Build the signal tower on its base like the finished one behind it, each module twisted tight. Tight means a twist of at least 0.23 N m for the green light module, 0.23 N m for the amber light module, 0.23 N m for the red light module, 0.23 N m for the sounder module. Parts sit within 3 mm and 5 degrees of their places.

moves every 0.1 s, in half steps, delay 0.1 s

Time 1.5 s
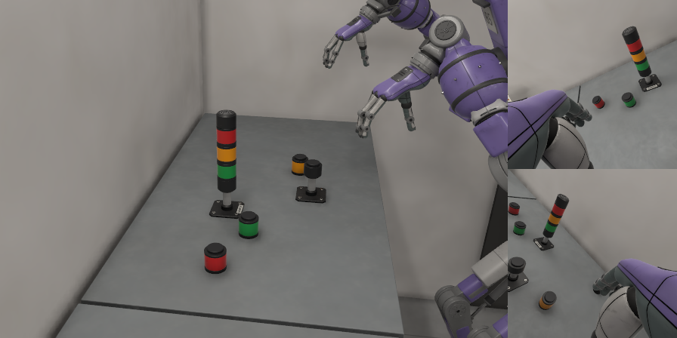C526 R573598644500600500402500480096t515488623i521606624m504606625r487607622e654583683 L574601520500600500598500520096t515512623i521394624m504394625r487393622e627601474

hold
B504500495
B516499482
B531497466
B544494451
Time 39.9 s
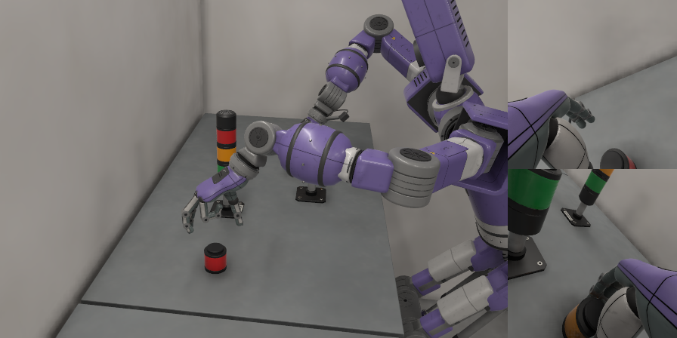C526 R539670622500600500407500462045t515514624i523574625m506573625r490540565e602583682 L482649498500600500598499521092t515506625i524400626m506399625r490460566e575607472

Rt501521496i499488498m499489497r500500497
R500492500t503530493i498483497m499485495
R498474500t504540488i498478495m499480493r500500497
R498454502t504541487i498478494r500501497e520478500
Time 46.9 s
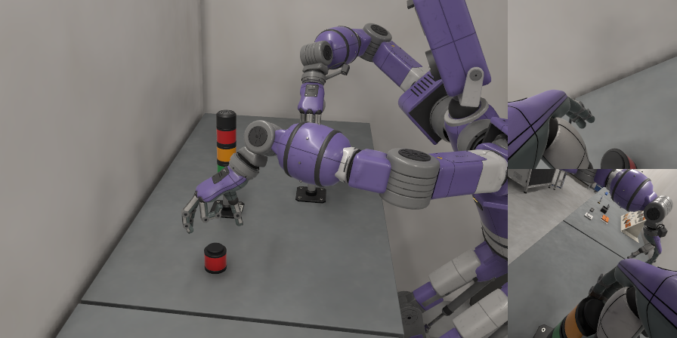C526 R544632584503600499477499403042t515515625i524572625m507572625r490543556e594586664 L482649498500600500598500521092t515506625i524400626m506399625r490460566e573605468

R498504500
hold
R498506498
R500500500
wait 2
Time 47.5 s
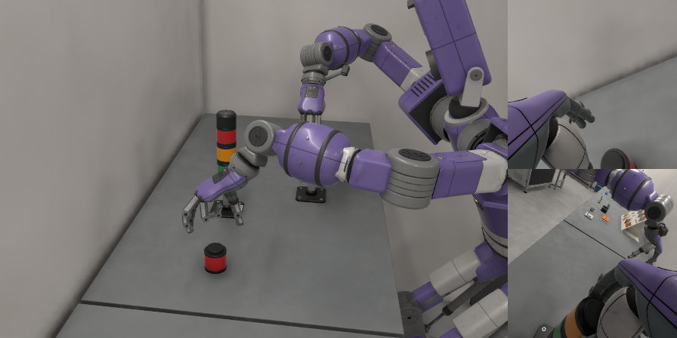C526 R544633584503600499477499403042t515515625i524572625m507572625r490543556e594586664 L482649498500600500598500521092t515506625i524400626m506399625r490460566e573605468

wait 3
R498502500500504500500
R498502500500508500500
R498504500500514500500
R498504500498520500500
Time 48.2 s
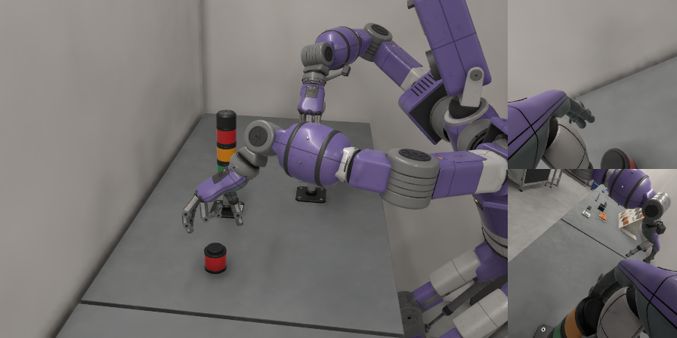C526 R544633584503600499471499404042t515515625i524572625m507572625r490543556e595586664 L482649498500600500598500521092t515506625i524400626m506399625r490460566e573605468

R500504500498524500500t503543486m499482494
R500504500500524500500
R498504500500524500500
R498504500500522500500
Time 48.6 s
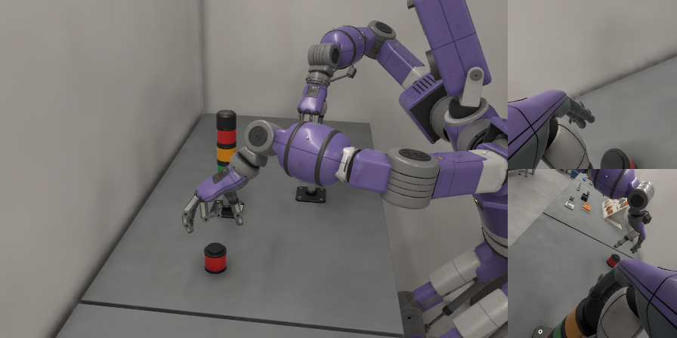C526 R544633584502600498457499410042t515515624i524572625m506572625r490543556e597585665 L482649498500600500598500521092t515506625i524400626m506399625r490460566e573605468

R498504500500524500500
R498504500500524500500
R498502500500524500500
R498504500500524500500
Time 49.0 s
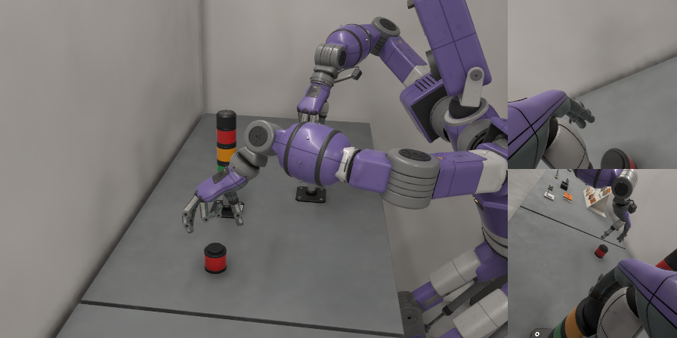C526 R544633584502600498442499419042t514515624i524572625m506572625r490543556e600582665 L482649498500600500598500521092t515506625i524400626m506399625r490460566e573605468

R498504500500524500500
R498504500500522500500
R498504500500524500500
R498504500500524500500
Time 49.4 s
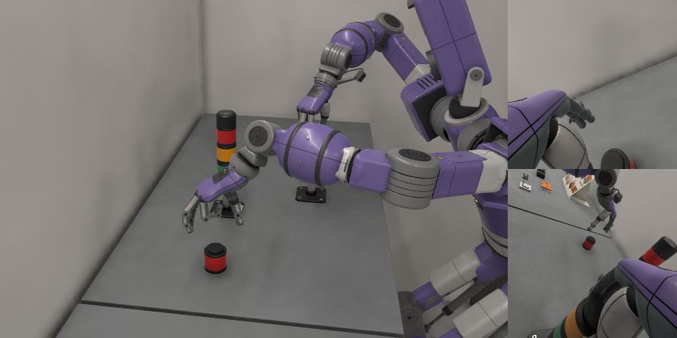C526 R544633584501600497427499431042t514515624i524572625m506572625r490543556e603577664 L482649498500600500598500521092t515506625i524400626m506399625r490460566e573605468

R498504500500524500500
R498504500500524500500
R498502500500524500500
R498504500500522500500
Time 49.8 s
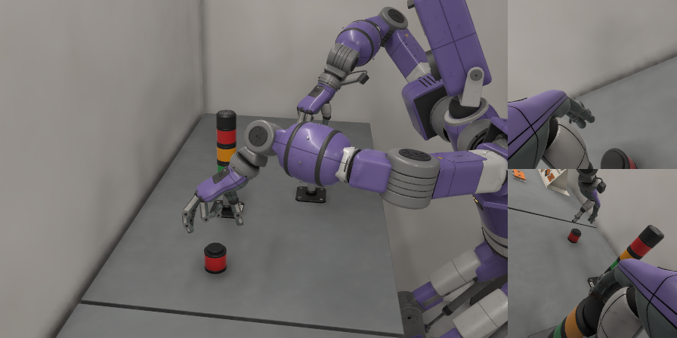C526 R544633584501600497416499445042t514515624i524572625m506572625r490543556e604573661 L482649498500600500598500521092t515506625i524400626m506399625r490460566e573605468

R498504500500524500500t506543486
R498504500500524500500
R498504500500524500500
R500502500500524500500
